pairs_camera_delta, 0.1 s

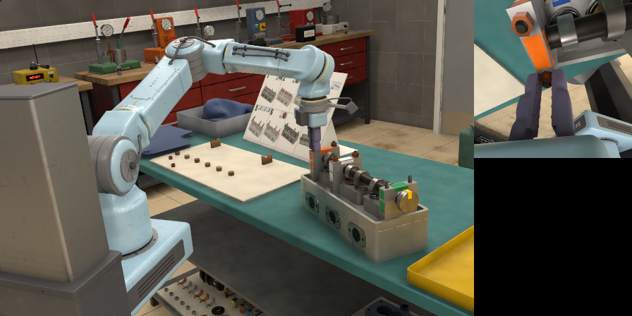R 193 -30 1207, 9 94 32, 29 28 -91, 12. Base. Camera 535, -9 -94 -32

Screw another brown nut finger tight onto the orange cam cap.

position x=-1 y=+0 z=-1 rotation rx=+1.0 ry=+10.9 rz=+3.6 grip=-12 | base forward=+0 left=+0 turn_left=+0.0
